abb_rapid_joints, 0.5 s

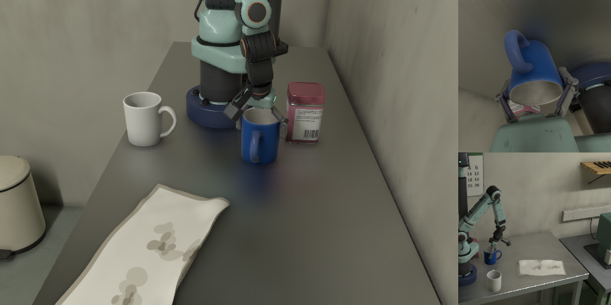R joints -44 35 21 135 2 26 35, 71 206 64, -28 -14 -95, 45 -89 0, 78. Camera 613 697 470, -57 -62 -54, -74 67 2
MoveAbsJ [-43.6,35.5,20.5,135.4,1.7,26.0,34.6], vmax, fine, tool0;
g_MoveTo 77.6;

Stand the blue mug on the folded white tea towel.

MoveAbsJ [-35.7,29.4,16.7,121.8,-0.5,45.5,29.0], vmax, fine, tool0;
g_MoveTo 61.7;
